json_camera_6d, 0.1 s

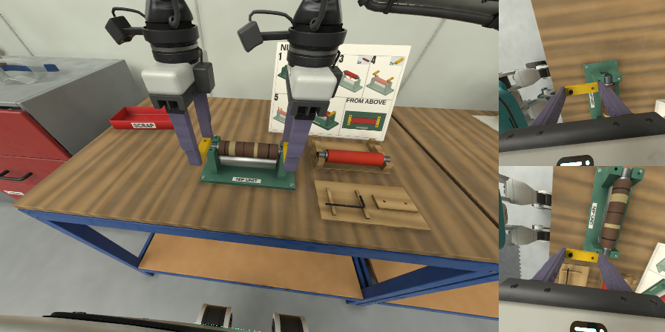R 83 -30 350, 0 69 72, 11 -72 69, 74. L -104 -43 362, 0 69 72, 12 -72 69, 74. Base. Head 6 46. Camera 375, 0 -70 -72
{"right": {"position": [0.083, -0.030, 0.350], "rotation": [-0.994, -0.077, 0.074, 0.107, -0.717, 0.689], "gripper": 0.074}, "left": {"position": [-0.104, -0.043, 0.362], "rotation": [-0.993, -0.088, 0.078, 0.118, -0.718, 0.686], "gripper": 0.074}, "base": [0.000, 0.000, 0.000], "head": [0.098, 0.798]}

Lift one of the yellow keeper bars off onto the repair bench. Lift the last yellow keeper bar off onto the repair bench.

{"right": {"position": [0.079, 0.012, 0.339], "rotation": [-0.994, -0.076, 0.075, 0.107, -0.710, 0.696], "gripper": 0.060}, "left": {"position": [-0.108, -0.002, 0.350], "rotation": [-0.993, -0.087, 0.079, 0.117, -0.711, 0.694], "gripper": 0.060}, "base": [0.000, 0.000, 0.000], "head": [0.098, 0.798]}
